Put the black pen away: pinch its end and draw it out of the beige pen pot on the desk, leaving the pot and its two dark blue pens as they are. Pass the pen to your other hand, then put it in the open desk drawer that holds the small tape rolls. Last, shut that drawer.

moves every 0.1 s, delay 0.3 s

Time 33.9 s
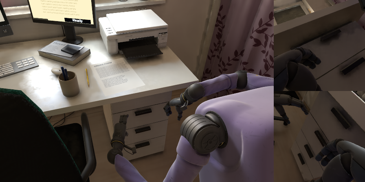C540 R548691426505599489431511571044t517510606i526570606m507570606e628652450 L487708424511557582508581443082t517510604i526409607m507409607e524699322

hold
hold
hold
hold
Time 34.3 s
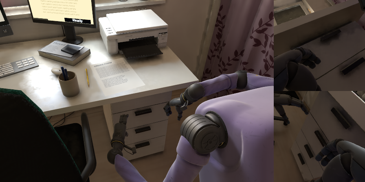C540 R548691426505599489431511571044t517510606i526570606m507570606e628652450 L487708424511557582508581443082t516511604i526408607m507408607e524699321

hold
hold
hold
hold
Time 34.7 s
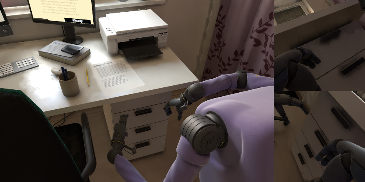C540 R548691426505599489431511571044t517510606i526570606m507570606e628652450 L487708424511557582508581443082t516511604i526408607m507408607e524699321

done
